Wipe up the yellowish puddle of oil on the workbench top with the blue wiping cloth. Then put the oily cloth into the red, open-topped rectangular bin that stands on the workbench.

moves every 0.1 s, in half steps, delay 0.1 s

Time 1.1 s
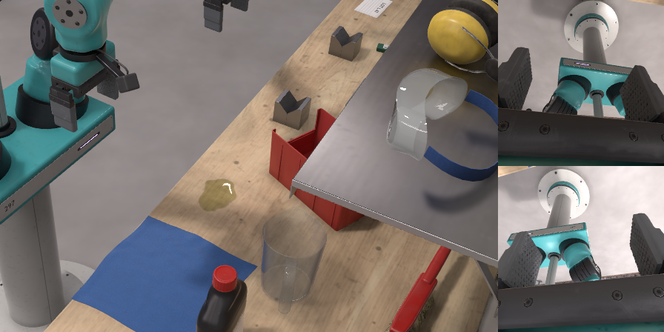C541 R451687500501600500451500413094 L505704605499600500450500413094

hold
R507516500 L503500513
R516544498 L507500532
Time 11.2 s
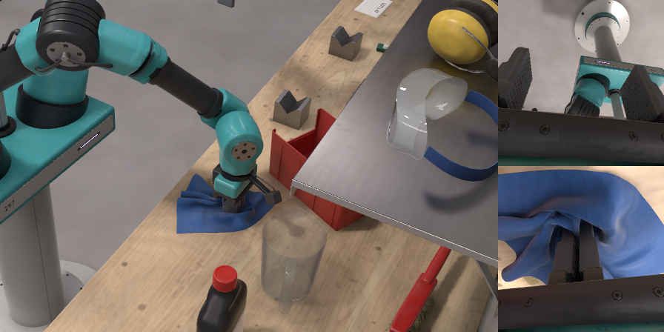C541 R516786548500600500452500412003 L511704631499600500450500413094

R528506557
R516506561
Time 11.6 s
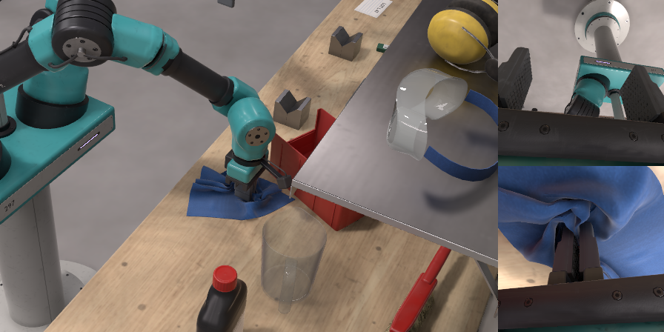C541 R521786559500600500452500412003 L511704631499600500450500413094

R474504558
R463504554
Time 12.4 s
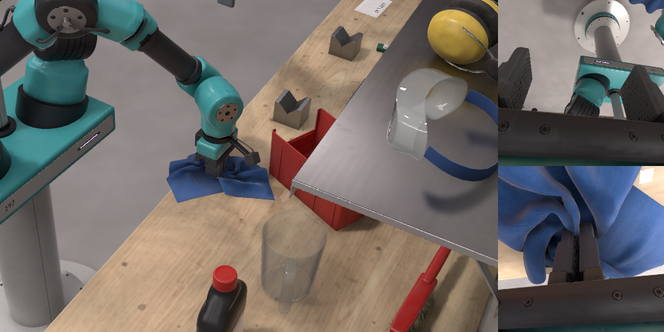C541 R505786576501600500452501412003 L511704631499600500450500413094

R454504450
R465504441
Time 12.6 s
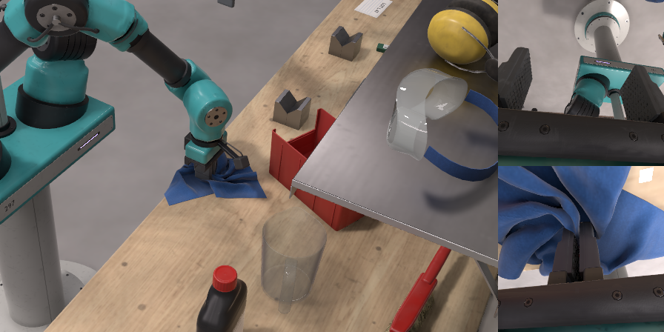C541 R498786571501600500452501412003 L511704631499600500450500413094

R474504437
R485504434
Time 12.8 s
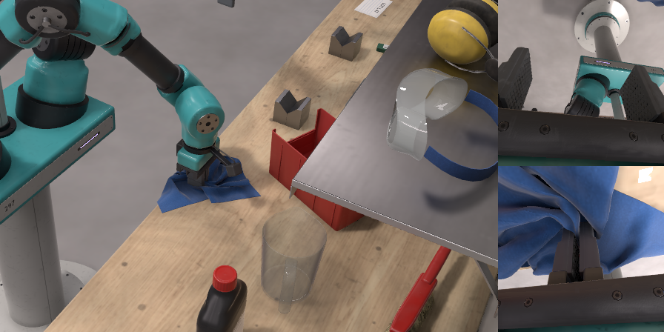C541 R495786567501600501452501412003 L511704631499600500450500413094

R492504430
R505504431
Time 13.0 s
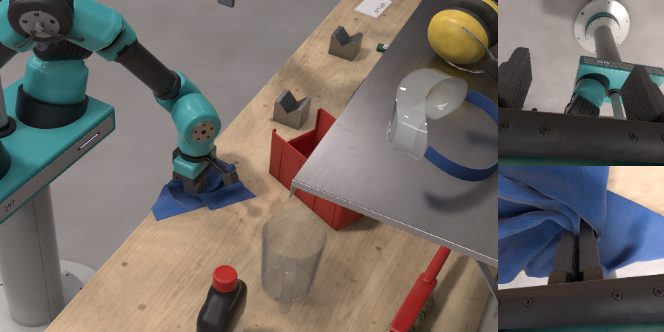C541 R494786560501600501452501412003 L511704631499600500450500413094

R519504435
R536504448
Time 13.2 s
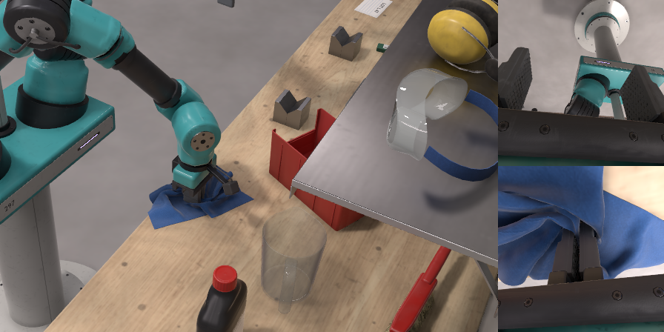C541 R494786553500600501452501412003 L511704631499600500450500413094

R548504461
R557504482
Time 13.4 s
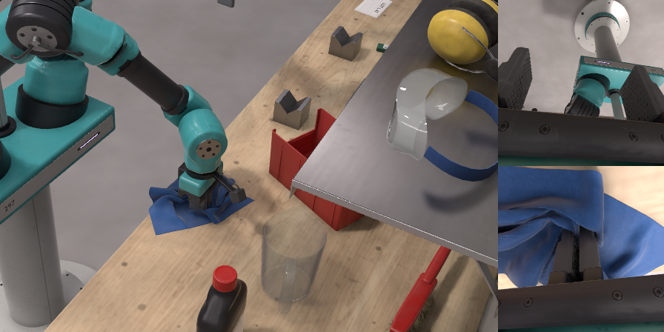C541 R499786546500600500452500412003 L511704631499600500450500413094

R560504499
R560506519
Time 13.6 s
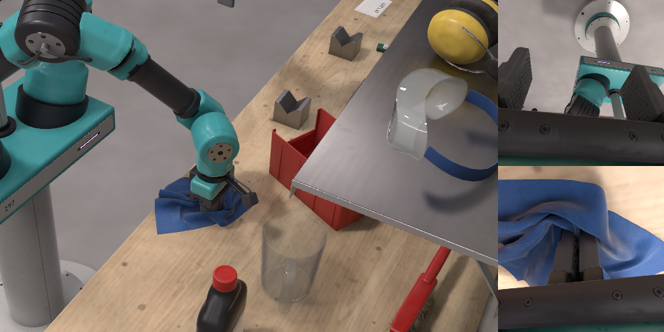C541 R505786545500600500452500412003 L511704631499600500450500413094

R554504534
R544504547
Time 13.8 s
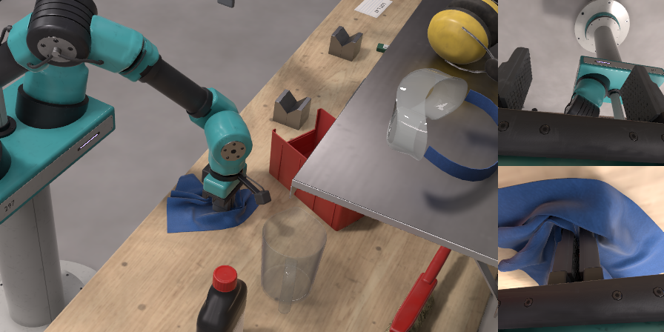C541 R511786548500600500452500412003 L511704631499600500450500413094

R533506553
R518506559
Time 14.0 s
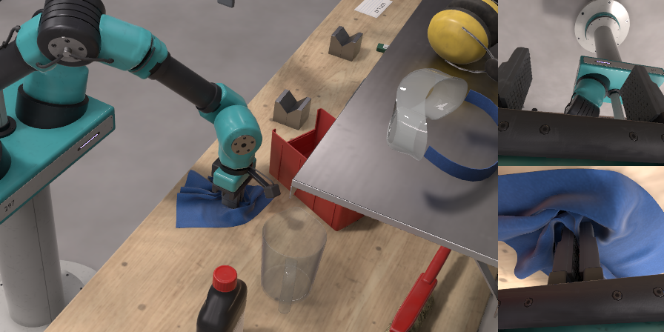C541 R516786553500600500452500412003 L511704631499600500450500413094

R503504563
R486504561
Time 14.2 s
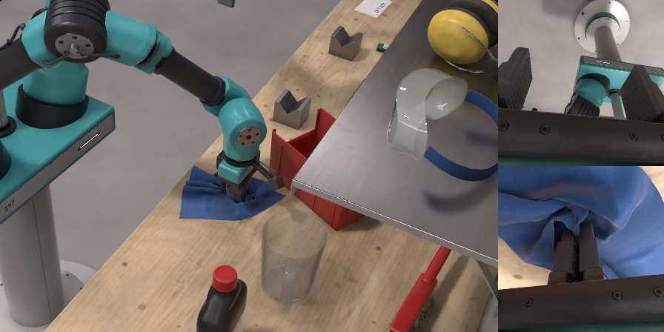C541 R517786560500600500452500412003 L511704631499600500450500413094

R471504555
R454504538
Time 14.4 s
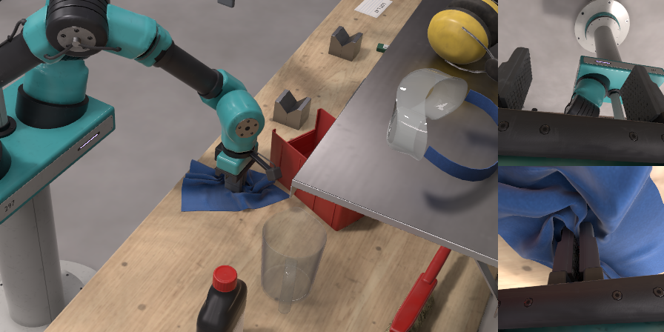C541 R515786566500600500452500412003 L511704631499600500450500413094

R444504515
R443504488
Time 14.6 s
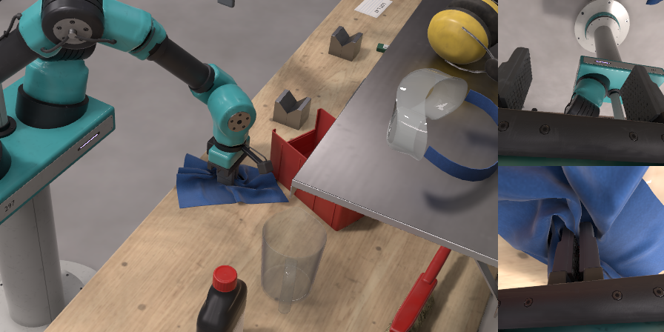C541 R512786570501600500452500412003 L511704631499600500450500413094

R450504468
R468504449
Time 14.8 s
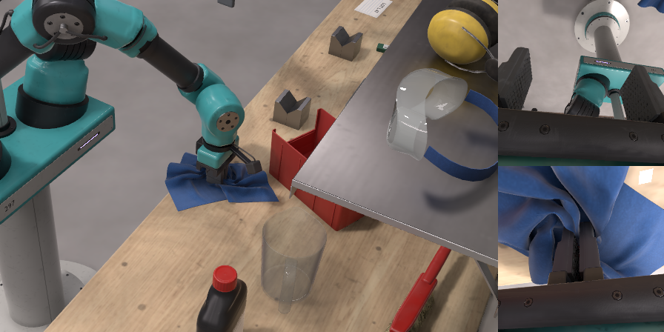C541 R504786568501600500452501412003 L511704631499600500450500413094

R491504439
R508504438
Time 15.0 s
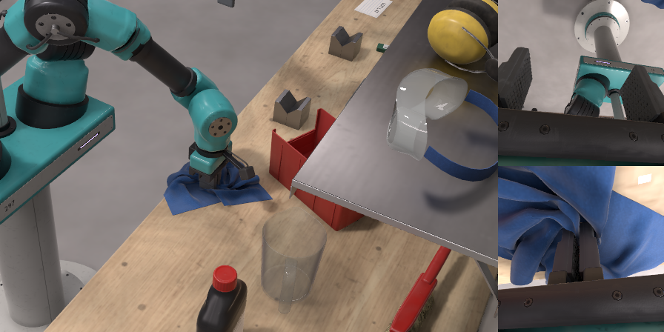C541 R502786563500600500452501412003 L511704631499600500450500413094

R518504448
R514504469
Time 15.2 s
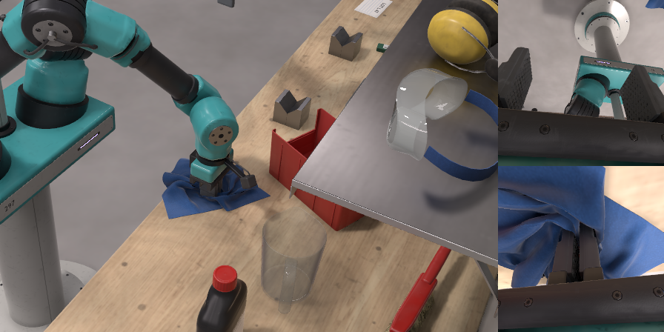C541 R503786557500600501452501412003 L511704631499600500450500413094

hold
hold
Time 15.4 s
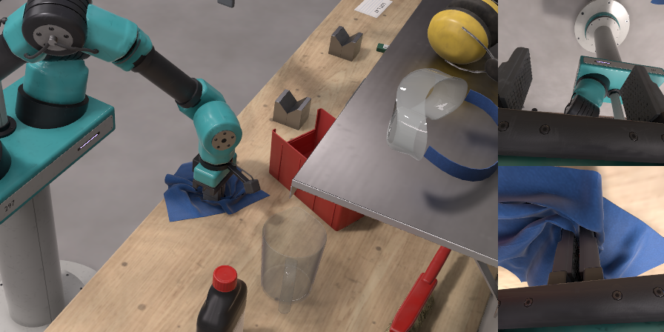C541 R505786555500600500452500412003 L511704631499600500450500413094

hold
hold
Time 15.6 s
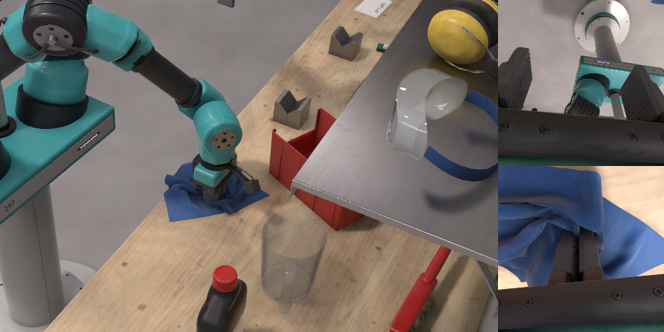C541 R505786555500600500452500412003 L511704631499600500450500413094

R502478496
R506448498
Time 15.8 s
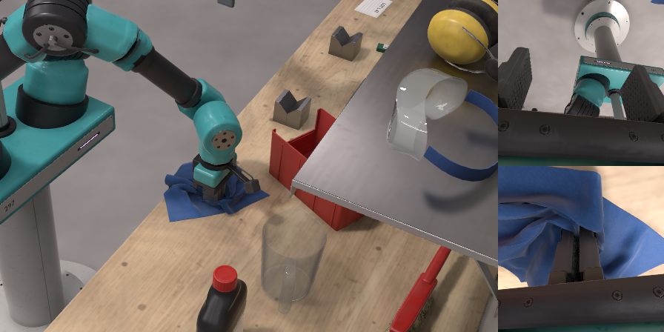C541 R505785554500600500452500412003 L511704631499600500450500413094

R511420501
R517408502500502497500
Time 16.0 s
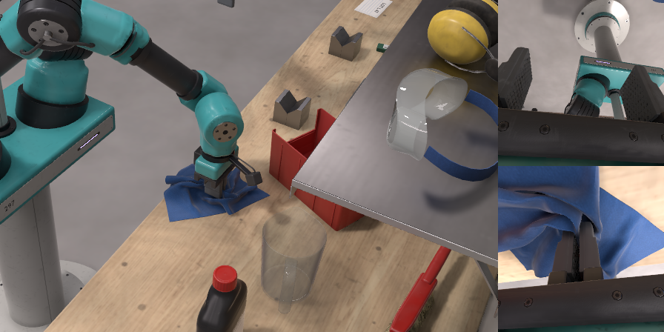C541 R505778554500600500452500412003 L511704631499600500450500413094

R524400505500508493500
R532400506499512488500
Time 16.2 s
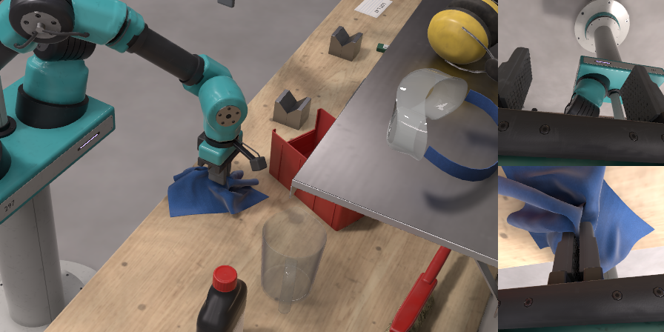C541 R507770555501600500452501412003 L511704631499600500450500413094

R535404506500512487500
R538406506500512487500
